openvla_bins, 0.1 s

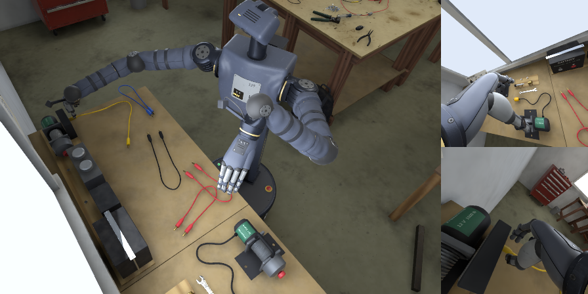R -734 -169 1558, -9 63 77, -60 -65 47, 34, tips 15 22 124, 24 71 126, 6 72 125, -10 41 65, -21 39 59. L 31 76 940, -5 61 79, 49 -68 55, 96, tips 15 12 123, 21 -106 124, 4 -106 125, -13 -107 122, -28 -104 102. Base. Camera 1248, 5 -61 -79

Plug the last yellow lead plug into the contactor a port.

129 125 125 128 128 128 91 128 128 128 128 128 128 128 128 128 128 128 128 128 128 128 128 128 128 128 128 128 255 128 128 128 128 128 128 128 128 128 128 128 128 128 128 128 128 128 128
